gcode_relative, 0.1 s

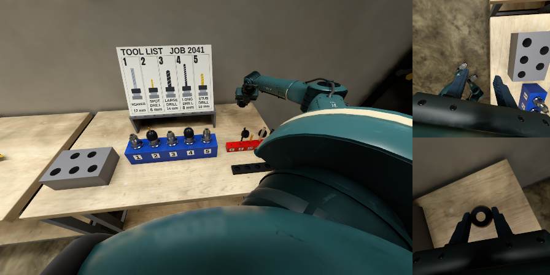R 502 -681 887, 36 -35 -87, -70 -71 0, 41. L 493 266 1052, 0 0 -100, 64 -77 0, 50. Base. Head -40 46. Camera 91 -52 1331, 53 -45 -72, -64 -76 0

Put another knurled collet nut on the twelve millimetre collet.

T1 G91 G1 X-10.1 Y10.9 Z10.9 A0.0 B0.0 C0.0 S31.0
